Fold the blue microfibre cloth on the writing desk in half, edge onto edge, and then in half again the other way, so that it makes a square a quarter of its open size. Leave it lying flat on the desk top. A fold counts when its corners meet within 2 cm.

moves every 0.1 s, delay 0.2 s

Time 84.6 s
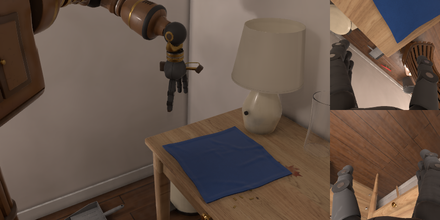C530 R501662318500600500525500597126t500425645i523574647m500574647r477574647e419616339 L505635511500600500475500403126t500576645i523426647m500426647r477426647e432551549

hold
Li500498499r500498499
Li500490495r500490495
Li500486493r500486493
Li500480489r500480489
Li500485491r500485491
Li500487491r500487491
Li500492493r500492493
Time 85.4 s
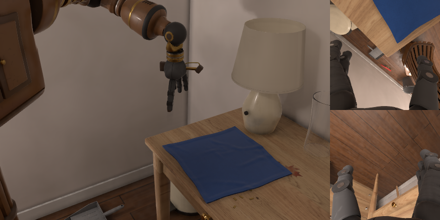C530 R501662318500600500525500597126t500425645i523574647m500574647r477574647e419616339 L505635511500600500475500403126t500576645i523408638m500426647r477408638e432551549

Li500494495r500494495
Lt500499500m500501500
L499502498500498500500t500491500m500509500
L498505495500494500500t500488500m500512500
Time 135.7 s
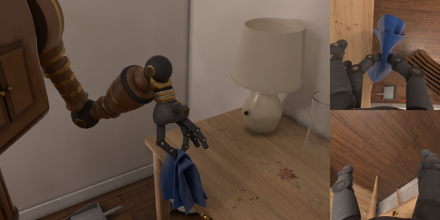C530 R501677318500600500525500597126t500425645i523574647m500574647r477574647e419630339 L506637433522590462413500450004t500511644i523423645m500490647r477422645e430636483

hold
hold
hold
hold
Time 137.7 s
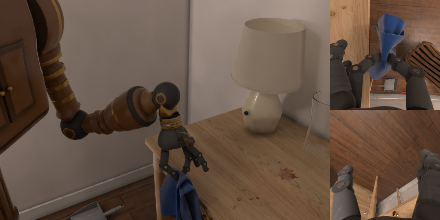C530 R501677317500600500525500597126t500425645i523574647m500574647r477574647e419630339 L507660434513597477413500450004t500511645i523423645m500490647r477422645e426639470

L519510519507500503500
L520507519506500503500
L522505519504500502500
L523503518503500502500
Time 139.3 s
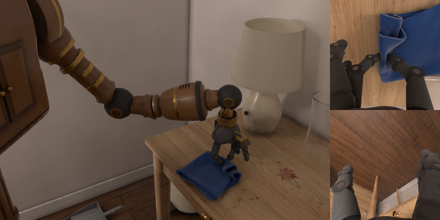C530 R501677318500600500525500597126t500425645i523574647m500574647r477574647e419630339 L547670465500600499413500451004t500511644i523423645m500490647r477422645e463620477

L511500506
L506499503
hold
hold
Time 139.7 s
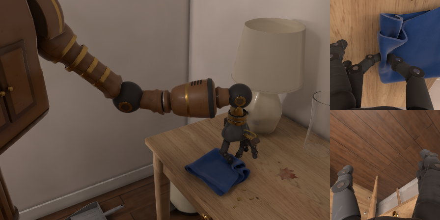C530 R501677318500600500525500597126t500425645i523574647m500574647r477574647e419630339 L553671469500600499413500451004t500511644i523423645m500490647r477422645e468616476

L499500500501500500500
hold
hold
hold
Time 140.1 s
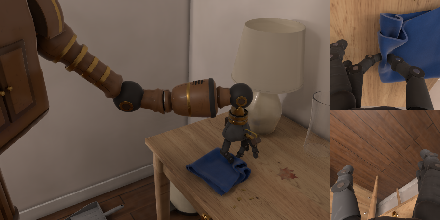C530 R501677318500600500525500597126t500425645i523574647m500574647r477574647e419630339 L553671469500600500413500451004t500511645i523423645m500490646r477422645e468616476

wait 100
L497491501498500499500
L492480501497500498500
L486470501495499496500
L482464499493500495500
L479462497493501495500
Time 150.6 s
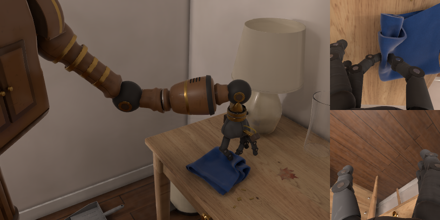C530 R501677318500600500525500597126t500425645i523574647m500574647r477574647e419630339 L551665469503600497413501451004t500511645i523423645m500490646r477422645e464619481

L478462495493501496500
L477462492494502496500
L476464490494504496500
L474468486494505496500
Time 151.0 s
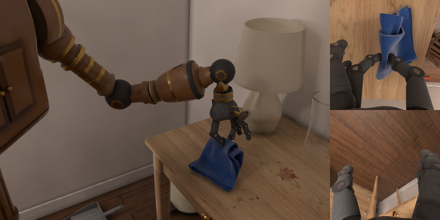C530 R501677318500600500525500597126t500425645i523574647m500574647r477574647e419630339 L542649467511599487413503451004t500511644i523423645m500490647r477422645e456621492

L471472482494506496500
L468483478494507496500
L467493474494508495500
L468499471494509495500
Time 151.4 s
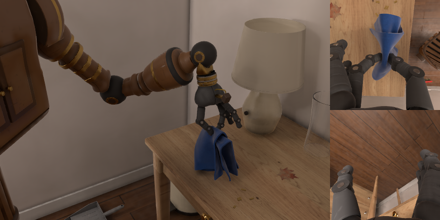C530 R501677318500600500525500597126t500425645i523574647m500574647r477574647e419630339 L531636460517596478409507458004t500511644i523423645m500490647r477422645e449622500

L469501469495509496500
L471503467496509496500
L473505467497509496500
L475505470497509496500
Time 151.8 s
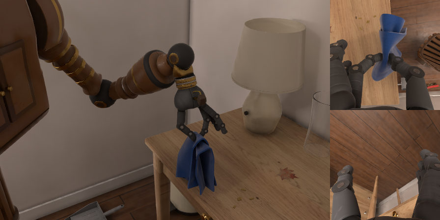C530 R501677318500600500525500597126t500425645i523574647m500574647r477574647e419630339 L517635446521593469405511470004t500511644i523423645m500490646r477422645e439629496

L479505474498508497500
L485505480499506498500
L490504486499504499500
L495502493
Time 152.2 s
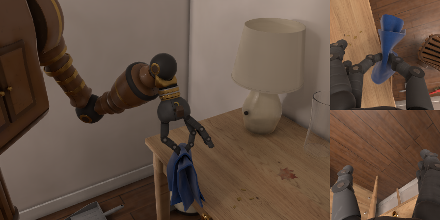C530 R501677318500600500525500597126t500425645i523574647m500574647r477574647e419630339 L507638434522590463403516481003t500511644i523423645m500490646r477422645e430636483

hold
hold
hold
L500499500
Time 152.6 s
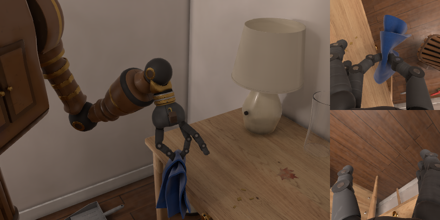C530 R501677318500600500525500597126t500425645i523574647m500574647r477574647e419630339 L505639431521590462403516483003t500511644i523423645m500490646r477422645e429637480

hold
hold
hold
hold
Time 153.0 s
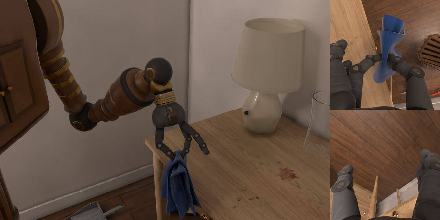C530 R501677318500600500525500597126t500425645i523574647m500574647r477574647e419630339 L505639431521590462403516483003t500511644i523423645m500490646r477422645e429637480

hold
hold
hold
hold
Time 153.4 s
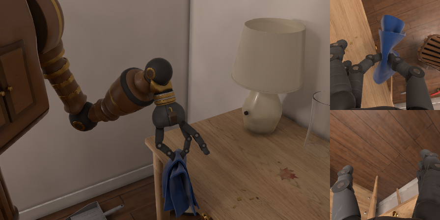C530 R501677318500600500525500597126t500425645i523574647m500574647r477574647e419630339 L505639431521590462403516483003t500511644i523423645m500490646r477422645e429637480

hold
hold
hold
hold
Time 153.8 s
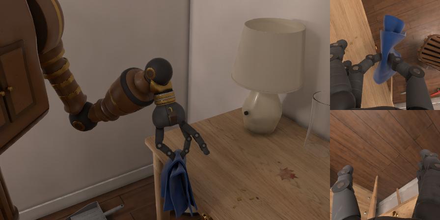C530 R501677318500600500525500597126t500425645i523574647m500574647r477574647e419630339 L505639431521590462403516483003t500511644i523423645m500490646r477422645e429637480

hold
hold
hold
hold
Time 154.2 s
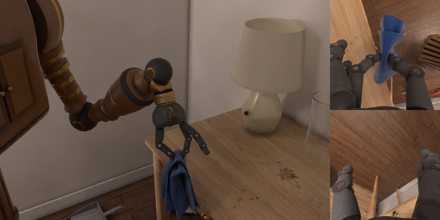C530 R501677318500600500525500597126t500425645i523574647m500574647r477574647e419630339 L505639431521590462403516483003t500511644i523423645m500490646r477422645e429637480

hold
hold
hold
hold
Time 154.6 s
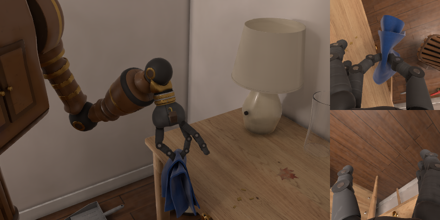C530 R501677318500600500525500597126t500425645i523574647m500574647r477574647e419630339 L505639431521590462403516483003t500511644i523423645m500490646r477422645e429637480

hold
hold
hold
hold
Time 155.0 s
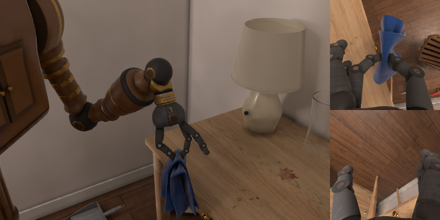C530 R501677318500600500525500597126t500425645i523574647m500574647r477574647e419630339 L505639431521590462403516483003t500511644i523423645m500490646r477422645e429637480

hold
hold
hold
hold
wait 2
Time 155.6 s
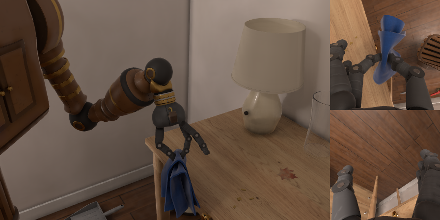C530 R501677318500600500525500597126t500425645i523574647m500574647r477574647e419630339 L505639431521590462403516483003t500511644i523423645m500490646r477422645e429637480

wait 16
L500506500501500500500
L500514500502500501500
L500521500503500502500
L501527500505500502500
L502529500506500502500
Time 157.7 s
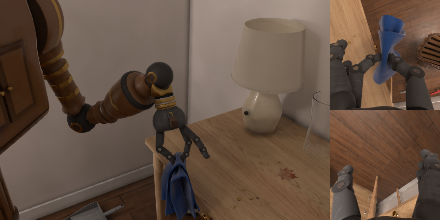C530 R501677318500600500525500597126t500425645i523574647m500574647r477574647e419630339 L505644431520591464402515484003t500511644i523423645m500490646r477422645e427638478

L503529501507500503500
L506527505508500504500
L509524510509500505500
L513519516509500504500
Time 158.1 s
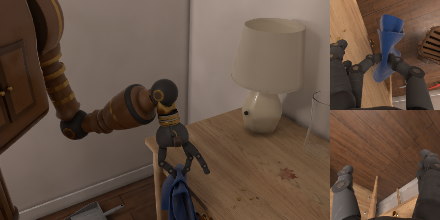C530 R501677317500600500525500597126t500425645i523574647m500574647r477574647e419630339 L507657432515595474402511485003t500511645i523423645m500490646r477422645e425639470

L515514521509500503500
L516510523508500503500
L517508523506500503500
L518506523505499502500
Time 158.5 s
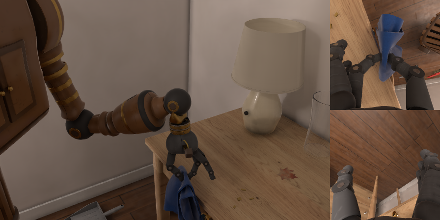C530 R501677318500600500525500597126t500425645i523574647m500574647r477574647e419630339 L513665441509599486401507486003t500511645i523423645m500490646r477422645e431637471

L518505523504499502500
L519503523503498502500
L520503523503497502500
L521503522503497501500
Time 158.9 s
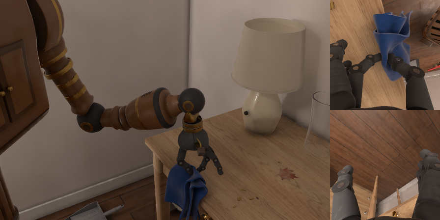C530 R501677318500600500525500597126t500425645i523574647m500574647r477574647e419630339 L521667451505600493401504485003t500511645i523423645m500490646r477422645e439634477

L522502521502496501500
L522502520502495501500
L523503519502494501500
L524503519502492501500
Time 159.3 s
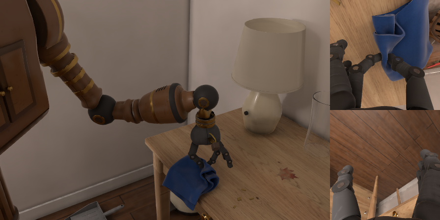C530 R501677318500600500525500597126t500425645i523574647m500574647r477574647e419630339 L531669461503600496402502479003t500511645i523423645m500490646r477422645e447629481

L524502517502490501500
L524502515501488500500
L524502514501487500500
L522501512501488500500
